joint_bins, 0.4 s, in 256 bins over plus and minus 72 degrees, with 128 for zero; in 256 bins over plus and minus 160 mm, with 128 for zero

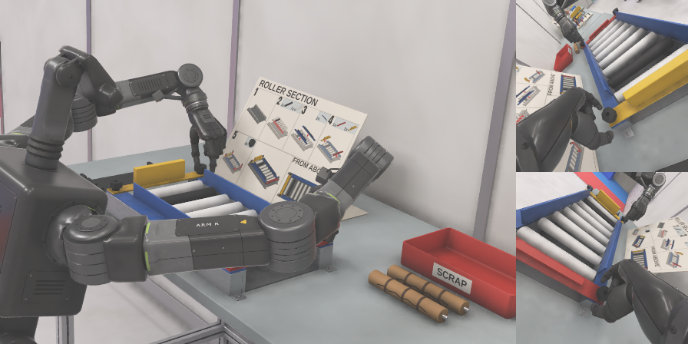R joints 114 40 -86 62 125 -86 -63, 614 -221 900, -1 1 -100, 4 100 1, 28, tips 15 18 124, 15 79 125, 6 44 74, -10 41 66, -21 39 60. L joints 118 36 -95 47 132 -90 -75, 640 260 901, 1 0 -100, -2 100 0, 30, tips 15 -18 124, 13 -83 126, 6 -43 74, -10 -40 66, -21 -39 60. Torso joints 125. Base. Camera -509 -1389 1598, 59 73 -33, 79 -61 6

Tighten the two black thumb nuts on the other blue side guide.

128 117 128 109 131 111 103 72 128 128 128 128 127 128 128 128 128 128 128 128 128 128 128 135 149 122 170 116 161 177 69 128 128 128 129 135 128 128 128 128 128 128 128 128 128 128 128 128 128 128
